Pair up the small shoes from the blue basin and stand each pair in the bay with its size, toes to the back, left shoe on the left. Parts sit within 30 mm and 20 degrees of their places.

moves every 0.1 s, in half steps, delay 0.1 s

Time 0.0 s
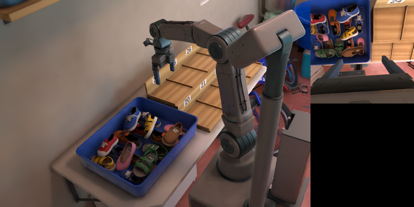C538 R491688540500600500556500583110e546620472

hold
R500502500
Re498488502
Re498478502
Re498470502
R500500500e498472504
R500498500e498478502
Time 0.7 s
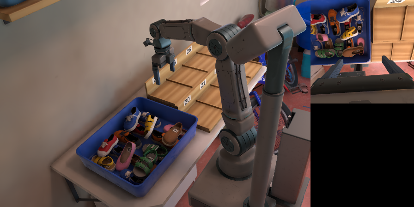C538 R491688540500600500556500583110e545616473

Re498488502
hold
hold
R500500500
B500500501
B500500505
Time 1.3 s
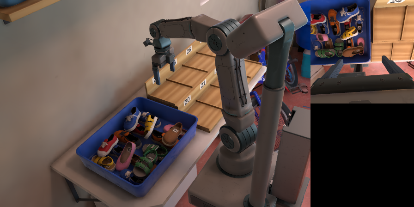C538 R491688540500600500556500583110e545613473

B500500511
B500500518
B500500524
B500500529
B500500534
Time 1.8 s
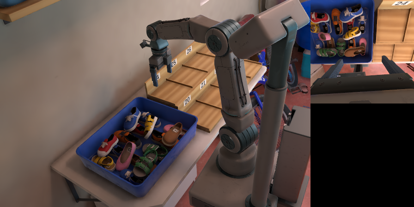C538 R487688537500600500552500585110e544613472

R500500498 B500500539
B500500544
B500500548
B499500553
R498500500 B499500558
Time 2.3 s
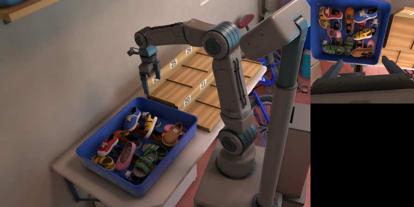C538 R475688524500600500539500592110e541613468

B500500562
B500500566
B500500569
B500500573
B500500577
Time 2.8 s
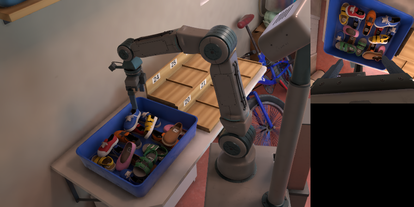C538 R460688500500600500517500599110e537613461

B499500580
B499500582
R502498498 B500500584
B500500587
B500500588
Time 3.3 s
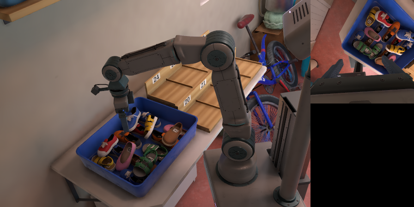C538 R451688467500600500488500599110e536613451

B499500589
B500500590
B500500591
B500500591
B499500590
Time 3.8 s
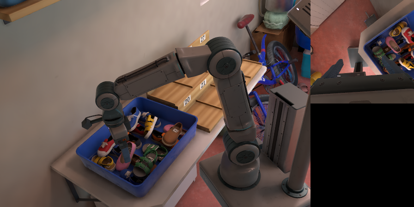C538 R451688428500600500457500590110e537613441

B499500590
B500500589
B500500588
B500500585
B499500583
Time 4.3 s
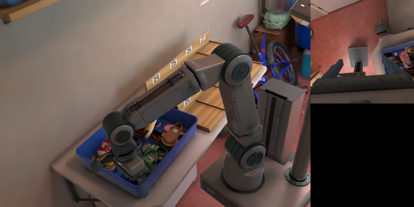C538 R464688391500600500431500572110e541613431

B499500581
B500500579
B500500575
B500500572
R498500502 B500500568
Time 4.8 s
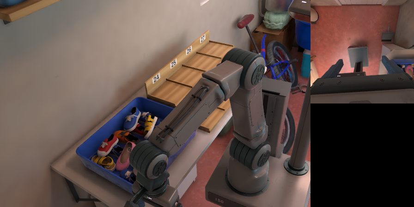C538 R485688364500600500413500549110e548613423

B500500564
B499500559
B499500555
B500500551
B500500546
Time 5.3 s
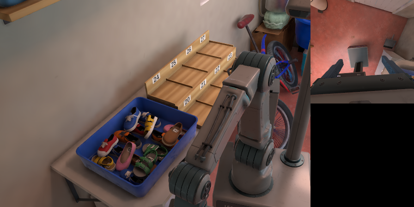C538 R509688346500600500403500526110e556613419

B500500541
B500500535
B500500530
B500500525
R498500500 B500500520
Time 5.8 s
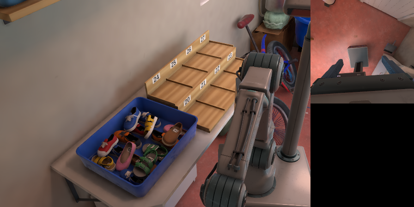C538 R522688339500600500401500514110e559613417

B500500514
R498500500 B500500508
B499500501
B492500490
B481501475
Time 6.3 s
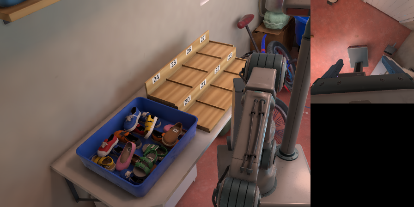C538 R527688337500600500400500509110e560613417

R499498506 B469501459
B459502447
R498500504 B451503438
B444504429
B441504426
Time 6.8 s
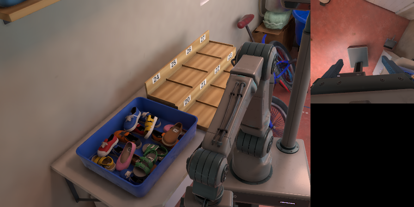C538 R513688361500600500403500524110e558613436

R500498502 B440504426
B442504429
B446503433
B454503442
B463502453
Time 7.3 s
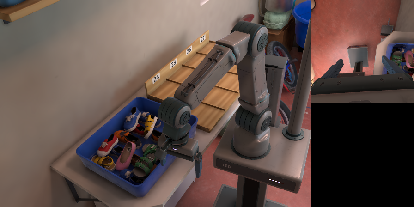C538 R499688410500600500413500549110e562613469

B473501467
R502502496 B484501483
R502500496
R499500494
hold
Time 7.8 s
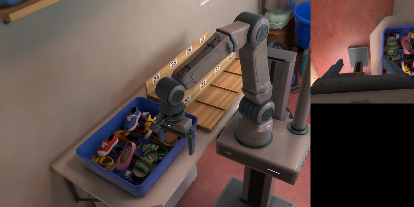C538 R498688430500600500419500558110e567613482

hold
hold
R495510513 B500500500
R488524525500500500460
R482536544500500500460
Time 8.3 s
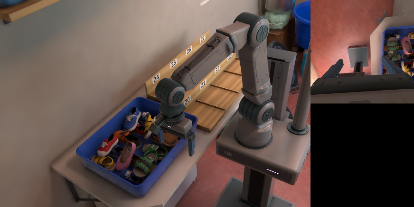C538 R497689430500600500418500558110e566613482

R477546555500502500467
R472556565
R469562571500502500500
R469566575
R469566575500502500500
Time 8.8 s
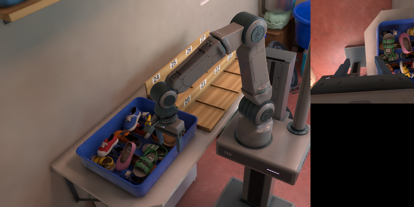C538 R491702444500600500419500559069e564613483

R469566575
R467566576
R467564576500502502500
R467564574
R467564574500504500500
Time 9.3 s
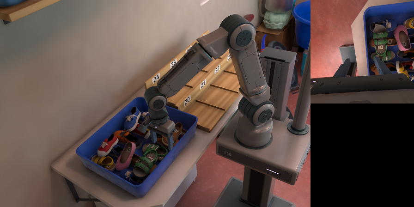C538 R483719464500600500420500560069e555615483

R467566574
R467566574
R469564573502502502500
R469562571
R471560569500502500500
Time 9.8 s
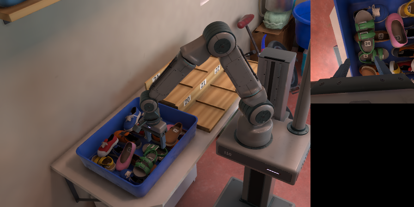C538 R474737484500600500421500561069e541621485

R474554561
R481548548
R487538533
R492530521
R495516511
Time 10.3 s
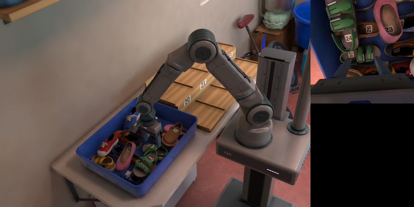C538 R468750498501600500422501562069e528628490

hold
hold
hold
R500516500500502502500
R500532498
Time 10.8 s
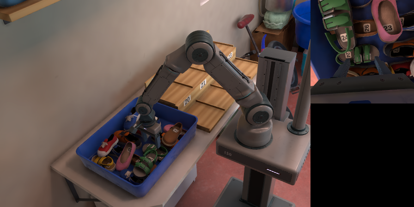C538 R468753499500600500422500562069e526629491

R500540498
R500540500
R500532500
R500524500
R500512500
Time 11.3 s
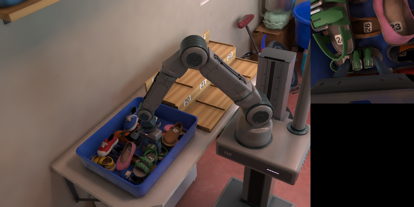C538 R468762499500600500422500563069e521633491

hold
hold
R500500500500500500460
R500500500500500500460
R500500500500500500460
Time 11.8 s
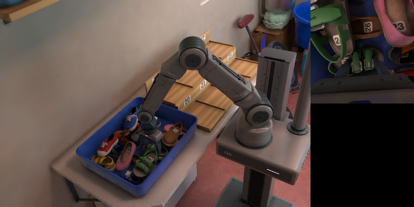C538 R468763499499600500422500563051e520634491

R500500500500500498490
R500498500500500498490
R500488500500500500490
R500474502
R500456502
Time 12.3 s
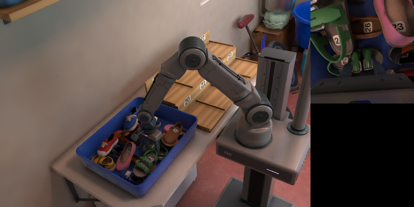C538 R468762499500600500422500563051e520634491

R500448500
R500450500
R500458500
R500474498
hold
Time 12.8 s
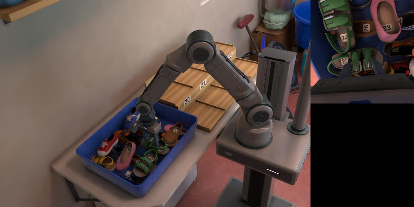C538 R468750499500600500422500563051e528628491

hold
hold
R500480502
R503460506
R503442514
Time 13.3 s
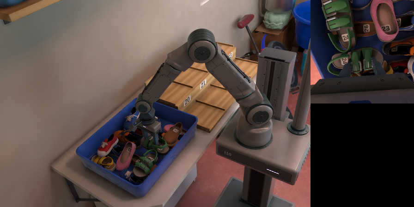C538 R468749499500600500422500563051e529627491

R506438523
R510438537500498500500
R513446551
R517454567
R518462579
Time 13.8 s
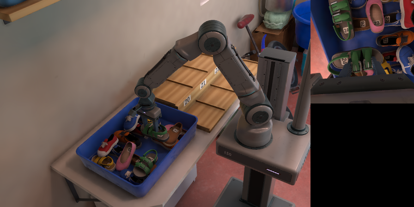C538 R470733507499600500422500562051e538621494

R521472590502498500500
R522482596
R524492602
R525498606500498500500
R527500608
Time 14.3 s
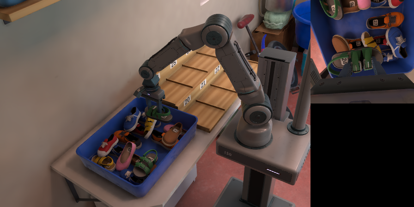C538 R475727531499600501421499561051e542620501

R527502610502498502500
R525502610
R525502608
R527502608500498500500
R526504604
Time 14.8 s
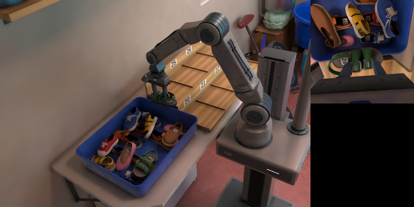C538 R482727559499600501420498560051e541622512

R523510590
R515520571
R504534544
R494542523
R489538509
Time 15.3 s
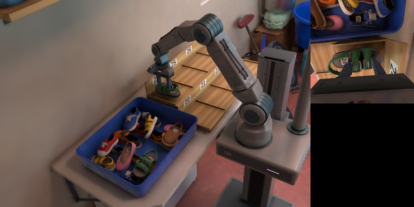C538 R487732581499600501420499559051e537628523

R490526505
R494514503
hold
R500500500502500502500
hold
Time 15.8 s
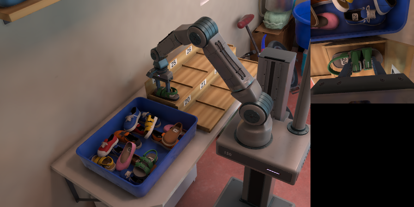C538 R485738582499600501419499559051e533631526

hold
R500502500500500500514
R500502500500500500508
hold
hold
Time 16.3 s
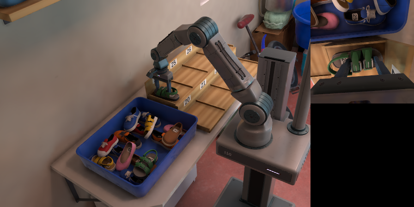C538 R485738582499600501419498559059e533631526

R500496500
R500484500
R500468500
R498452498
R493448495502500500500
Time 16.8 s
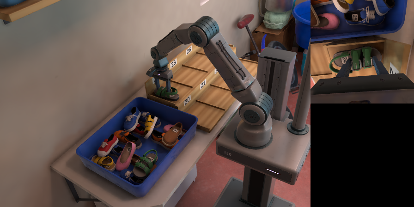C538 R485735582499600501419498559059e534630525

R480462480504500500500
R462484462504500498466
R444504445506500495500
R434516438508500495500
R429520433510502495500
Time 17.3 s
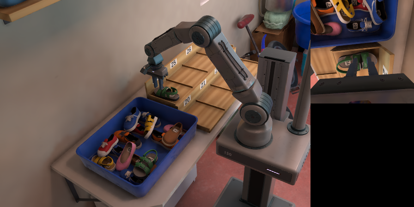C538 R478728575500600505419497559025e534628519

R429520433510502497500
R427520431510502497500
R429520431510500495500
R427520429510500495500
R427520431510502495500
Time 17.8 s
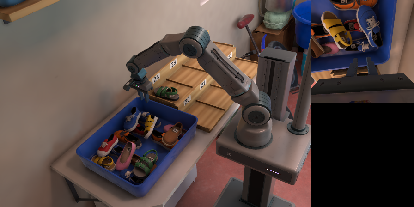C538 R459733557504599513420496560025e522634509

R427520431510502495500
R427520431510502495500
R427520431510500497500
R427522431510500497500
R429522431510502495500
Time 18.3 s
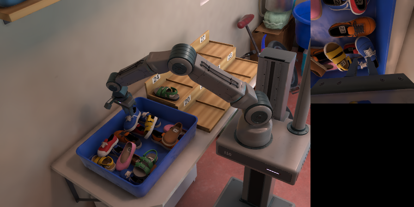C538 R439738539509597522421494560025e509645498

R429522431510502495500
R429522433510500497500
R431520436508500497500
R440518444506500497500
R449516453506500497500
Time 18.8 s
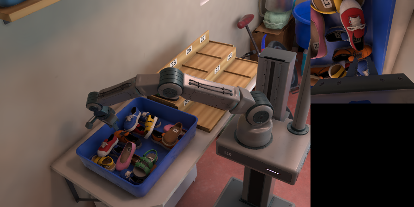C538 R420744521513595530421492561025e496665489

R462510464
R473508475502502500500
R487504487
R496502496502500500500
hold
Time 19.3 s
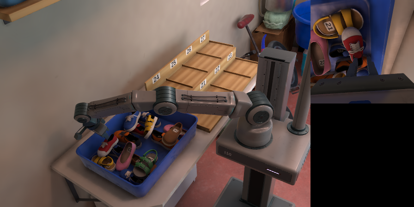C538 R411747512515593533421491561025e490682488

hold
R503512508500498504500
R507526513
R509532513500500504500
R505534514500500502500
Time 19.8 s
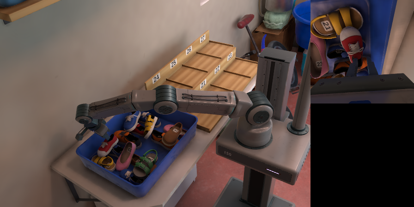C538 R412749513513593534421489560025e491680487

R503528510
R505520508
R502510504
R502506502
hold
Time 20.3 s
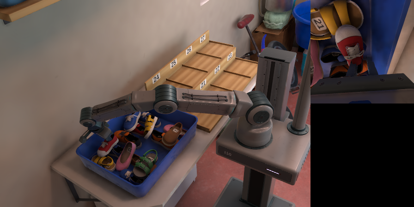C538 R413755516512593534421489560025e491679487

hold
R500504500500500500475
hold
hold
hold
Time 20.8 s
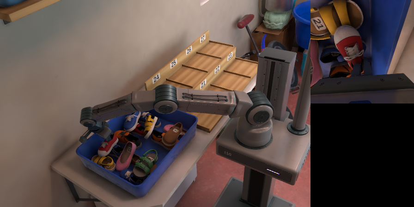C538 R413755516512593534421488560006e491679487

hold
R502490500
R502474500
R500456498
R500446498
R500448500
